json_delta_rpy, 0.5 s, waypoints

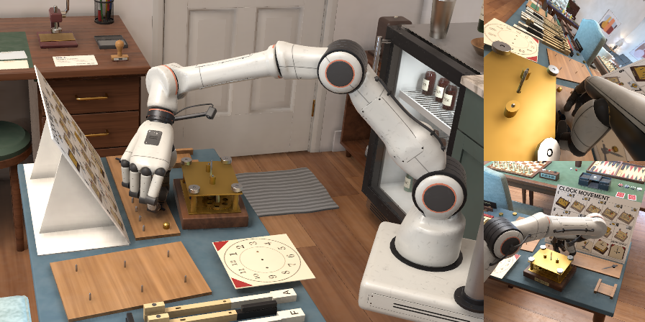R 670 194 12, -2 5 -100, -13 99 5, 13, tips 24 42 155, 25 91 156, 9 62 105, -14 57 94, -30 55 85. Base. Camera 71 1614 913, 25 -86 -45, -95 -31 7

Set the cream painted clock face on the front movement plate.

{"arm": {"position": {"x": 0.1, "y": -0.9, "z": -7.5}, "rotation": {"roll": 0.0, "pitch": -0.1, "yaw": 0.0}, "grip": 0.04, "thumb": {"thumb_x": 0.0, "thumb_y": 5.5, "thumb_z": -0.5}, "index": {"index_x": 0.0, "index_y": -5.0, "index_z": 0.0}, "middle": {"middle_x": 0.1, "middle_y": 0.2, "middle_z": -0.5}, "ring": {"ring_x": 0.1, "ring_y": 0.0, "ring_z": -0.1}, "little": {"little_x": 0.5, "little_y": 0.3, "little_z": -0.4}}}
